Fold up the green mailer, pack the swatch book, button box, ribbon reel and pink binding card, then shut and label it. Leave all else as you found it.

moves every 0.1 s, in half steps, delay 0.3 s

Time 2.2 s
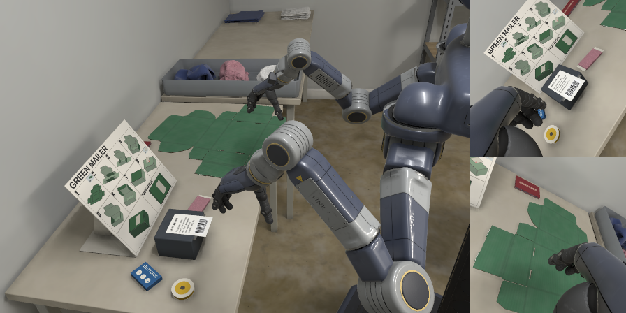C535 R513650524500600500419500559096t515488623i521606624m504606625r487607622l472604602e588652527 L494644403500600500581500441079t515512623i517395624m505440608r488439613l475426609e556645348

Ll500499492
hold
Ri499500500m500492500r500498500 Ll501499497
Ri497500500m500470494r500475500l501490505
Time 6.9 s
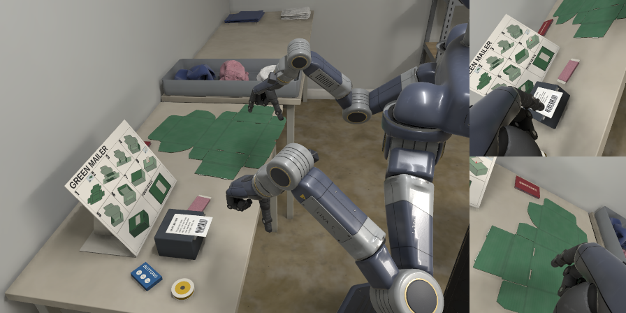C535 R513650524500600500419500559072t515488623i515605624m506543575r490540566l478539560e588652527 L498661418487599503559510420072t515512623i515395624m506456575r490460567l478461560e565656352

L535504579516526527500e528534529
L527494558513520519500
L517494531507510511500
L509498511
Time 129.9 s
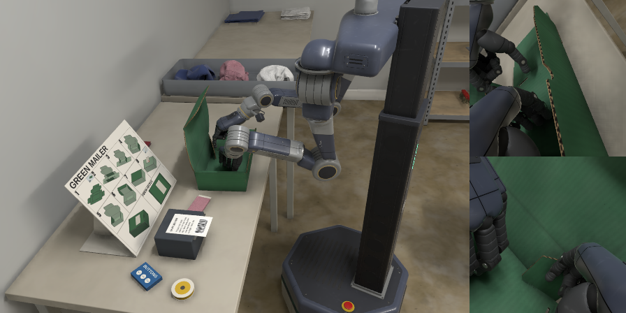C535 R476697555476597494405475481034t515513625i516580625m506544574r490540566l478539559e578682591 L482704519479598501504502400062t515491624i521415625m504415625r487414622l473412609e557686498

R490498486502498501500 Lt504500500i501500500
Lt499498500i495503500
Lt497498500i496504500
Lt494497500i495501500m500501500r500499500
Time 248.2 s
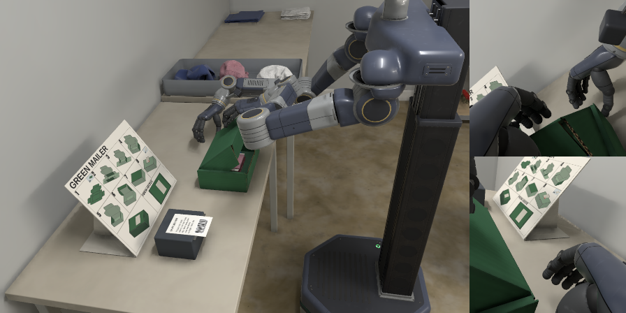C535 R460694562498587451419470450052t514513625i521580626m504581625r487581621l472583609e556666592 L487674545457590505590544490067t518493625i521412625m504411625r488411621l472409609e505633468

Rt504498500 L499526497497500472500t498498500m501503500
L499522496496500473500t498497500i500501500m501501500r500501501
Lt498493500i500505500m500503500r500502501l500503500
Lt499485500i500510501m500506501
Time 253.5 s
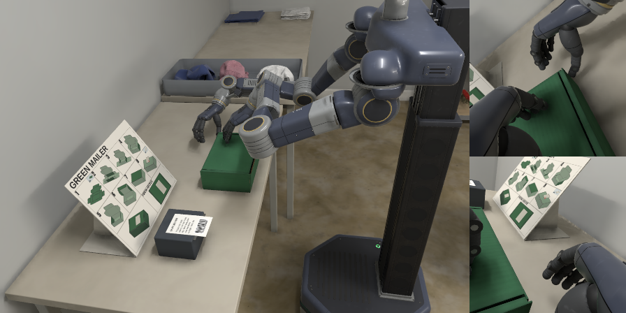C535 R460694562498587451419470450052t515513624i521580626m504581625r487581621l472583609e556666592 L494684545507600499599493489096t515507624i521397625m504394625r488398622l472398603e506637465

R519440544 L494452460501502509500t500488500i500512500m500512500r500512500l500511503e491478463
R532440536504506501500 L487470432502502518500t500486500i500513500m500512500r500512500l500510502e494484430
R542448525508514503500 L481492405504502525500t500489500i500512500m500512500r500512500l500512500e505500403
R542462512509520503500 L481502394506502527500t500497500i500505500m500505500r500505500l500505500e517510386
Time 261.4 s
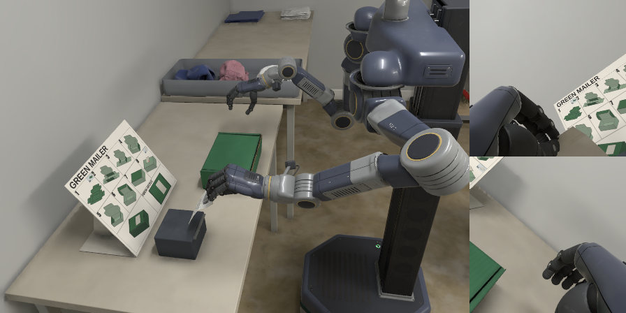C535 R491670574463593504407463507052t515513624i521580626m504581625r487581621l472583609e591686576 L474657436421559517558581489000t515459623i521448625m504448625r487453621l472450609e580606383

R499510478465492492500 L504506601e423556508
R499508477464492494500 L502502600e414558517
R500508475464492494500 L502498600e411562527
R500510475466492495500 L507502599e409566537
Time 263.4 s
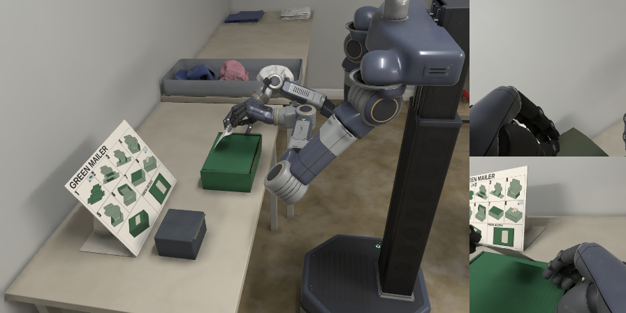C535 R489682554483565426401486510052t515513624i521580626m504581625r488581621l472583609e592686574 L488661534421559516557581485000t515459624i521448625m504448625r487453621l472451609e521662446

hold
Rr498499500
L501500496
hold
hold
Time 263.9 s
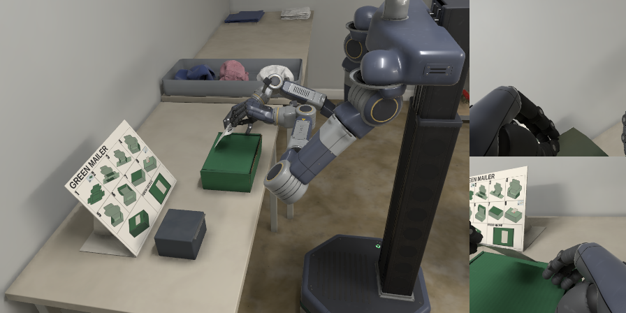C535 R489682554483565426402486510052t515513624i521580626m504581625r488581622l472583609e592686574 L488661533421559516557581485000t515459624i521448625m504448625r487453621l472451609e521662446

hold
R499516496499498497500 L503512499500498500500
R497528495499496497500 L503524499500496500500
R500534494501496496500r498501501 L503530497
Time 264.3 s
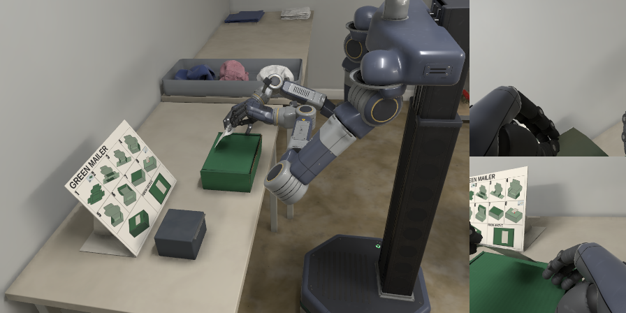C535 R489682554483565426402485510052t515513624i521580626m504581625r488580621l472583609e592686574 L488662533421559516557581485000t515459624i521448625m504448625r487453621l472451609e522662445

R501538492 L506532496500498500500
R501538492r495501502 L508532496
Rr493501503 L511532498
L511532498
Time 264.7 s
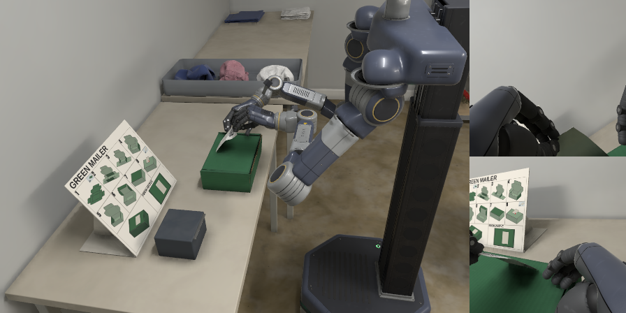C535 R489684554481565426402482509052t515513624i521580626m504581625r491580620l472583609e593686574 L489667532420559515557581486000t515459624i521448625m504448625r487453621l472451609e524664445

Rr492501503 L509532497
R499534491498496487500r491501504 L508530496e504504499
L506530496e502502501
Rr490501504 L503532499
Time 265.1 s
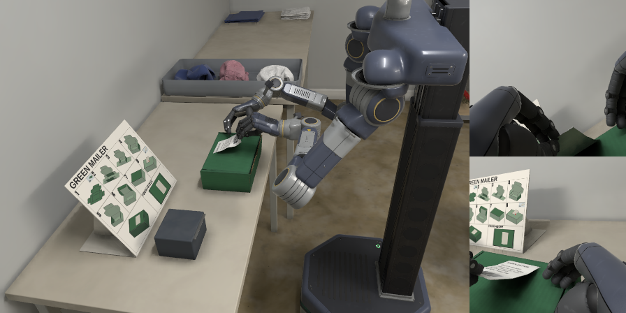C535 R489684554481565427402481509052t515513624i521580626m505581625r492580620l472583609e593686573 L493674532420558515557581486000t515459624i521448625m504448625r487453621l472451609e526666445

L500530500
Rr490498502 L499518502
R500536487r490495501 L497508501
Rr490494501
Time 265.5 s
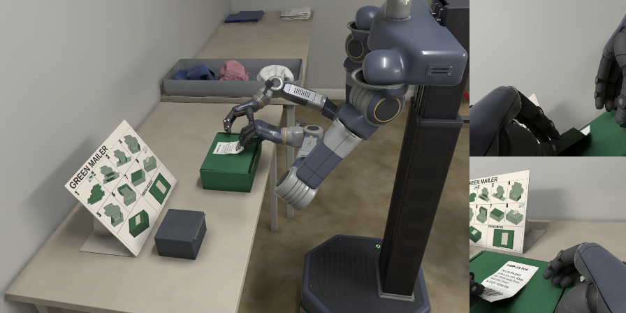C535 R489684555480565427402481509052t515513624i521580626m504581625r491585622l472583609e593686573 L494681531420558514557581486000t515459624i521448625m504448625r487453621l472451609e527667445

Rr491493501
Rr491492501 L496500501501500498500t501493498i500505498m500502499
R501530490r491491501 L491496501500498487500t500498499i500502499m500501499
R501522490 L487490502498498476500t500501500i500499500m500499500r500499500l500499500
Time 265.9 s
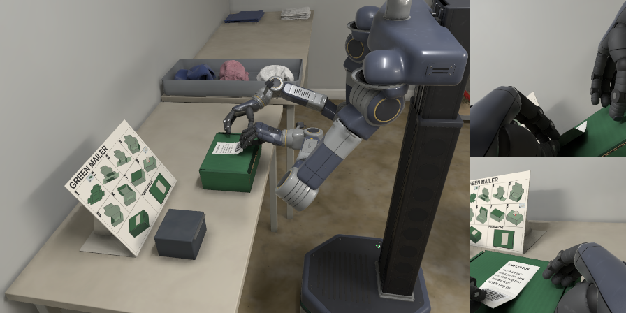C535 R489684554480565427402480509052t515513624i521580626m504581625r490585622l472583609e593686573 L494682531420559514557581486000t515460624i521448625m504448625r487452621l472451609e528667445

R501518490r491490501 L487488502495498471500t500502500i500497500m500497500r500498500l500497500
R501516492r492489501 L487488502495500471500t500503500i500496500m500496500r500496500l500496500
R503516492r494489500 L492490504496500469500t499504500i500495500m500495500r500495500l500495500e497498509
Rr495489500 L496494501497496465500t500513500i500487500m500488500r500485500l499485501e495498515
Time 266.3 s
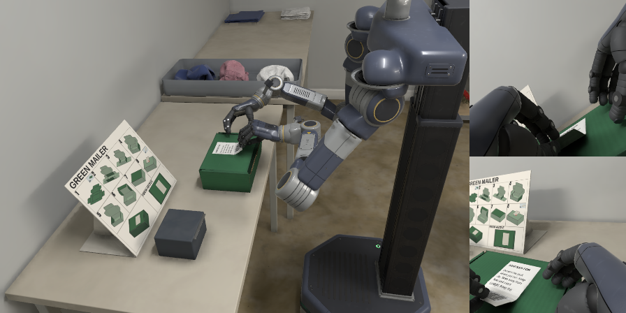C535 R488683554481565427402481508052t515513624i521580626m504581625r486585622l472583609e592686574 L493680531430570512569571486000t515461624i521447625m504447625r487451621l472450609e528668445

Rr497489500 L500498500495496465500t500524499i500480500m500481500r500476500l500475500
L503500499493500466500t500527498i500482500m500483500l500479500
Rr498489499 L503500499493500464500m500489500r500487500l501489499
L493500502494500466500t500502500l500495499
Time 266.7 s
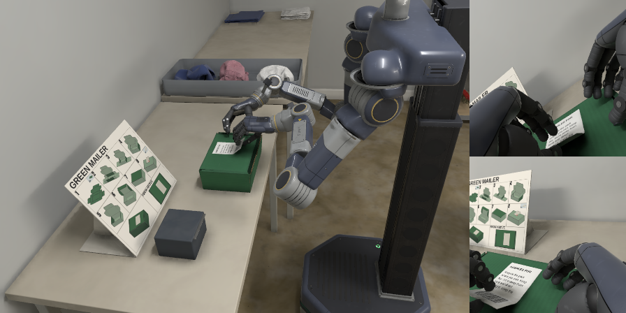C535 R488682554482565426402482508052t515513624i521580626m504581625r484582622l472583609e592686574 L492680532450586508585550485026t515474624i521433625m504433625r487435622l472433610e527668448

L475504511497500478500t500494501
L459506516498500487500l500498500
L451508515499500491500t500496501e480480510
L451508513499500496500
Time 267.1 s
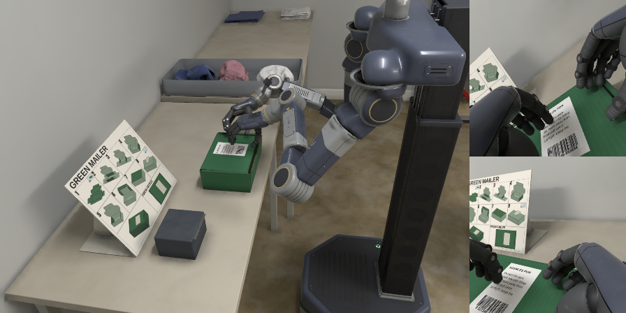C535 R488682554483565426402482508052t515513625i521580626m504581625r485581622l472583609e592686574 L491681532472596505594529483050t515488623i521423625m504422625r487422622l472421609e525667452

Rr498490499 L459510509499500497500
L470512507
Rr499490500 L486516504501500498500
L500520500
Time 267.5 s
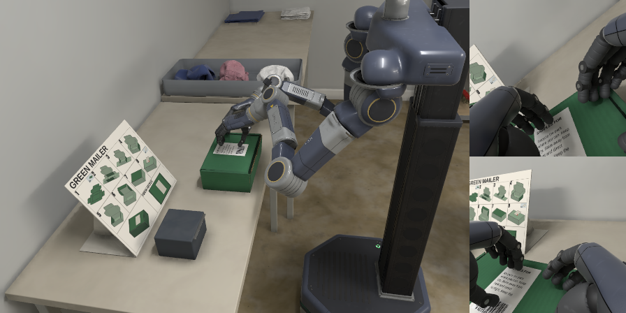C535 R488682554483565426402483508052t515513625i521580626m504581625r485580621l472583609e592686574 L480683535477597503596523483047t515484624i521423625m504422625r487422622l472420609e522663454

L508522496
Rr499490499 L515520494
Rr500489499 L519518494t501504501
L523516495t501507501
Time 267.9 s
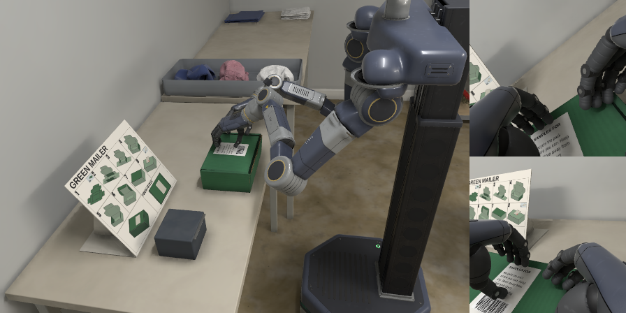C535 R488682554483565426402483508052t515513624i521580626m504581625r486582622l472583609e592686574 L480684536478598504596522483042t514480624i521423625m504422625r487422622l472420609e522663454

L527516496t501511501e508508494
Rr498493500 L527514494t501514502
Rr498494501 L527512494t500518502
Rr498495501 L525512494t500520502
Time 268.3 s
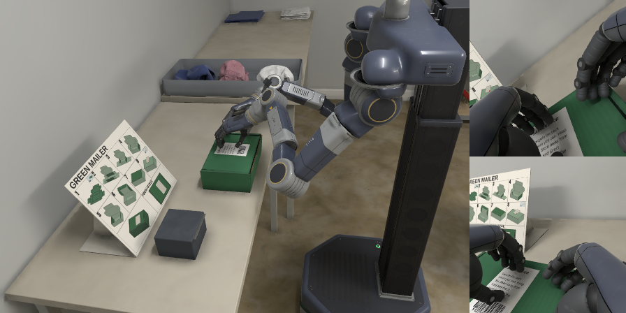C535 R488683554483565426402483508052t515513624i521580626m504581625r488578621l472583609e592686574 L484684535478597504596523483036t516473622i521423625m504422625r487422622l472420609e523665453

Rr497495501 L518512496t499521502
Rr497496501 Lt499521502
Lt498522501
Rr497497501 Lt498522501
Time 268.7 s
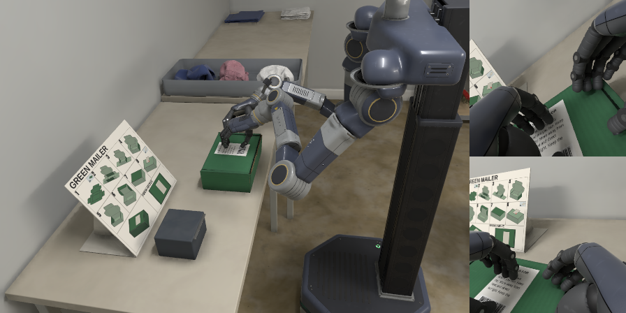C535 R488682554483565426402484508052t515513625i521580626m504581625r488578621l472583609e592686574 L487684534478597504596523483040t517477623i521423625m504422625r487422622l472420609e525666452

L504514499t497522500
L498500499496500492500t497522500
Rr496498500 L489488502496500482500t497521500
L473488504495500477500
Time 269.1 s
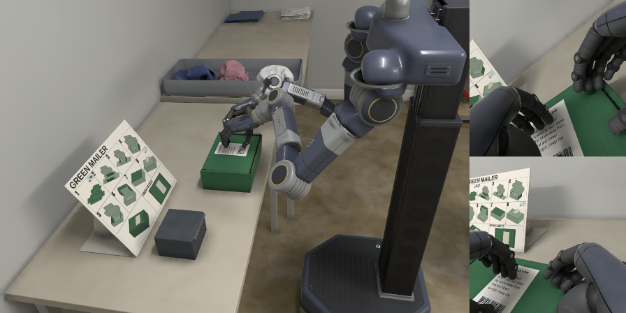C535 R488682554483565426402484508052t515513625i521580626m504581625r488579622l472583609e592686574 L487684534479598504596522483047t516485624i521423625m504422625r487422622l472420609e524666453

Rr496499501 L464496507494502473500t500490500
L466504507494500473500t501484500
Rr496500501 L472508508495500477500t501486500
Rr496500501 L482514502498500487500t501493500
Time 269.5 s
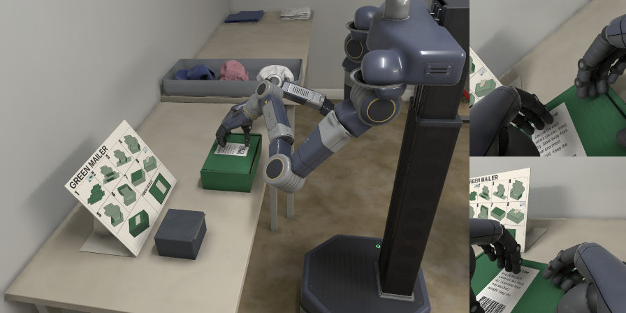C535 R488682554483565426402484508052t515513625i521580626m504581625r488579621l472583609e592686574 L481682535498600500598502482058t514495625i521423625m504422625r487422622l472420609e520661457

L494518498
Rr496501502 L509512497e503506491
L521512494t500499500i500498501
L528512492
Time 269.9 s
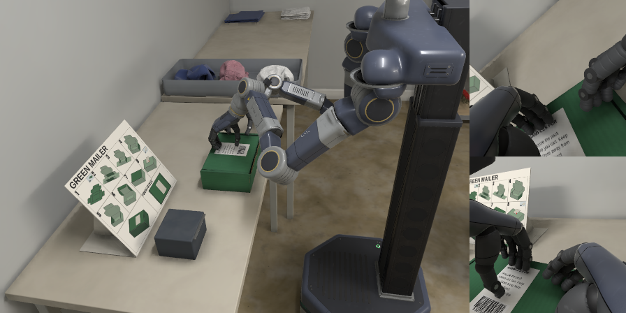C535 R489682554483565426402484508052t515513625i521580626m504581625r487580621l472583609e592686574 L479684536506600499598494483047t515485625i521423625m504422625r487422622l472420609e518659460

Rr496501501 L532512492i500504501
L532512492i500507500
Rr496502501 L528514492i500508500
L518512496i500510500
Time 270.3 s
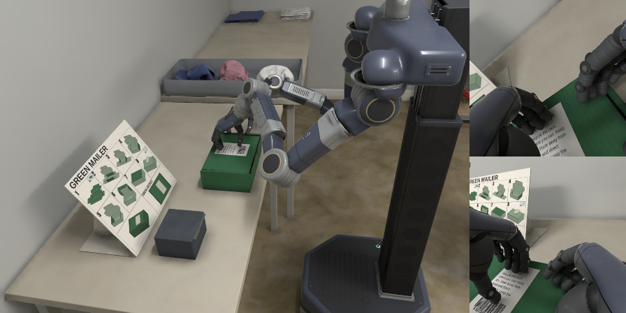C535 R489682554483565426402484508052t515513625i521580626m504581625r487579621l472583609e592686574 L484684535505600499598495483050t515484625i521416626m504422625r487422622l472420609e519660458

L511512498i500510500
Rr496502502
Rr496503502 Li500508499
R502514494t500496500i500505500m500504500r496508502l500504500 L507508498t500505500i500503499m500495500r500495500l500495500
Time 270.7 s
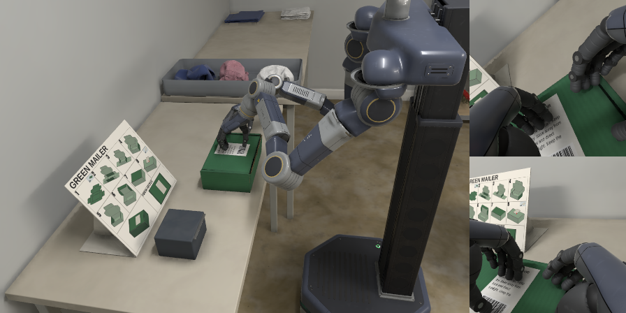C535 R489682554483565426402484508052t515513625i521580626m504581625r487580621l472583609e592686574 L486684534505600499598495483048t515484625i521420626m504422625r487422622l472420609e520661458

R503490499t500487500i500513500m500512500r495518501l500511498 L505486497t500513500i500492500m500487500r500487500l501490499
R504462506t500480500i500520500m500520500r495526500l500516495 L506460494t500520500i500479501m500480501r500480500l500485497
R510442514503502497500t500480498i500517499m500520500r498528497l500515494 L507444479501500504500t500522499i500476500m500479500r501480500l500483494e486480491
R524438523509504497500m500513500r503511498l500508496 L516446459502500511500t500515498m500485500e493490470
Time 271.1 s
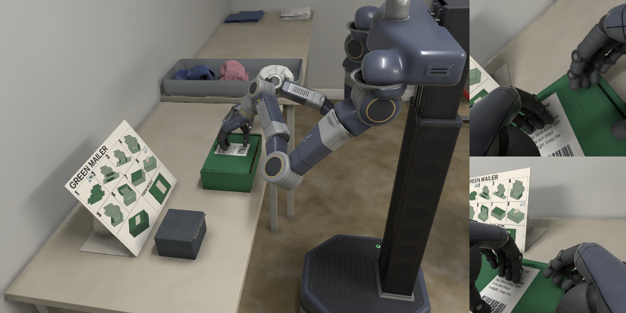C535 R489682554485566426401486508063t515508625i521586626m504586625r485587623l472589609e591686575 L487684534506600498598494483056t515490625i521421625m504416625r487416622l472414609e519661458

R544442534519508494500i500505499r504500500l500504498 L523452432502500518500i500492498r500493500l500493496
R557450544528512491500l500502499 L526462412504500520500r500496500
R561456550531514489500r502498500 L523466406505500523500
R562460553533514490500r501499500 L521466408504500525500e541518421
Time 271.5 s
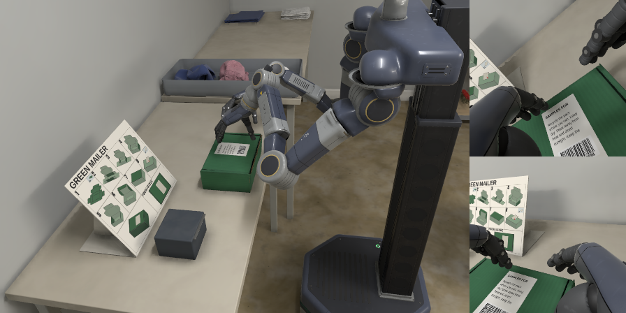C535 R494669559484571432401488510096t515489623i521604625m504606625r486609621l472603603e588684580 L489672525498600500598502483096t515511623i521396625m504394626r488395622l473398603e519660452

R562462553533514490500 L521466408502500524500e549516417
R559464550530514491500 L524466405502500524500e564518416
R538478530519508494500 L525464401502500524500e582520414
R514492509 L526466405503500522500e603526427
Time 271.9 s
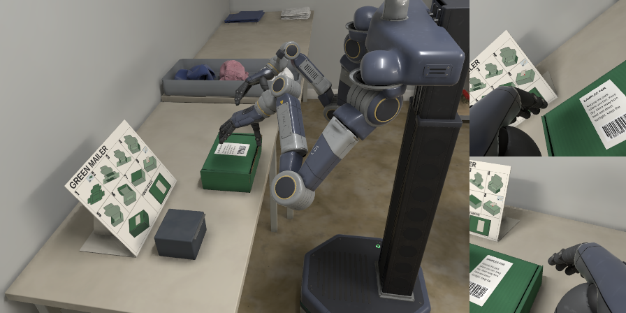C535 R509660573483588456403492521096t515488623i521606624m504606625r487607621l472604602e587682586 L493663502477597504596523483096t515512623i521394624m504394626r488393622l473399604e528664434

L518478441502500513500e579524461
L507492479501500504500e528510491
hold
hold
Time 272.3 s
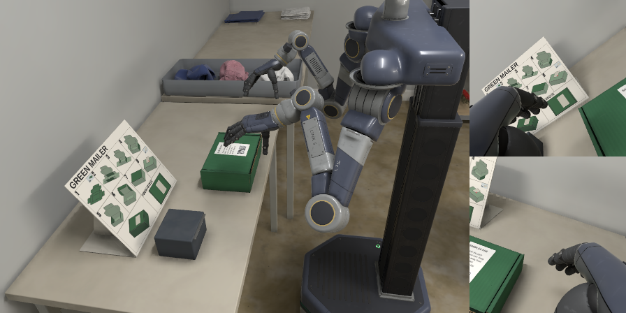C535 R512658576484591461403492523096t515488623i521606624m504606625r487607622l472604602e586680590 L497657486464593506592536483096t515512623i521394624m504394626r488393622l473398604e547670420

hold
hold
hold
R503498497 L503502499
